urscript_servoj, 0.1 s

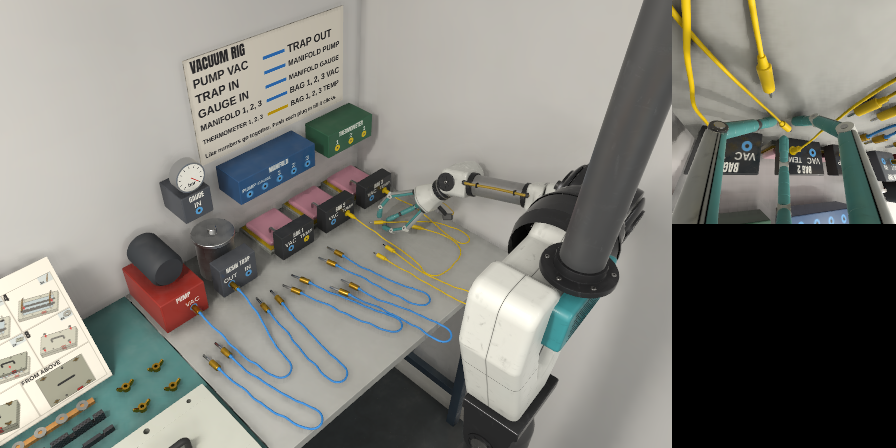R joints 9 55 -20 81 77 -36 -90, 623 -510 18, 66 25 -71, 1 94 34, 27, tips 0 -20 199, 17 10 199, -18 10 199. Torso joints 533. Base. Camera -149 555 1101, 51 -57 -64, -74 -67 0
servoj([0.1618, 0.9650, -0.3481, 1.4192, 1.3381, -0.6324, -1.5644])
rq_move(216)
set_thumb([0.000, -0.020, 0.199])
set_index([0.017, 0.010, 0.199])
set_middle([-0.018, 0.010, 0.199])
set_torso([0.533])
set_base([0.000, 0.000, 0.0000])

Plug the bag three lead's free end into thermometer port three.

servoj([0.2139, 0.9540, -0.3651, 1.3696, 1.3987, -0.6733, -1.7078])
rq_move(228)
set_thumb([0.000, -0.016, 0.198])
set_index([0.011, 0.006, 0.197])
set_middle([-0.012, 0.007, 0.197])
